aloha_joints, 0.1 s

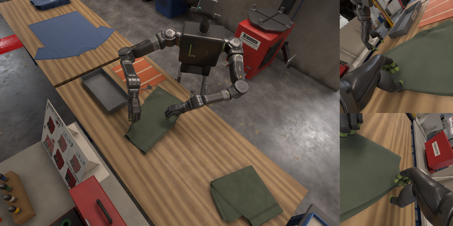R joints 75 56 -63 88 66 -66 -3, 599 -345 89, 5 -23 -97, 88 47 -6, 45, tips 15 17 124, 21 77 125, 4 77 125, -13 77 122, -27 79 109. L joints 79 12 -78 74 94 -52 -30, 519 -118 52, 1 -16 -99, -12 98 -16, 32, tips 15 -23 125, 21 -71 125, 4 -71 125, -13 -71 122, -28 -73 109. Torso joints 230. Base. Camera 1260 -80 1095, -59 -4 -81, -15 99 6
[1.377, 0.208, -1.359, 1.297, 1.635, -0.902, -0.521, 0.34, 0.015, -0.023, 0.125, 0.021, -0.071, 0.125, 0.004, -0.071, 0.125, -0.013, -0.071, 0.122, -0.028, -0.073, 0.109, 1.311, 0.974, -1.091, 1.530, 1.157, -1.148, -0.057, 0.46, 0.015, 0.017, 0.124, 0.021, 0.077, 0.125, 0.004, 0.077, 0.125, -0.013, 0.077, 0.122, -0.027, 0.079, 0.109, 0.230, 0.000, 0.000, 0.000]

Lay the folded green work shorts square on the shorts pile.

[1.413, 0.211, -1.408, 1.320, 1.545, -0.851, -0.329, 0.42, 0.015, -0.017, 0.125, 0.021, -0.077, 0.125, 0.004, -0.077, 0.125, -0.013, -0.077, 0.122, -0.028, -0.079, 0.109, 1.282, 1.049, -1.078, 1.659, 1.125, -1.181, 0.151, 0.51, 0.015, 0.014, 0.124, 0.021, 0.080, 0.125, 0.004, 0.080, 0.125, -0.013, 0.080, 0.122, -0.027, 0.082, 0.109, 0.230, 0.000, 0.000, 0.000]
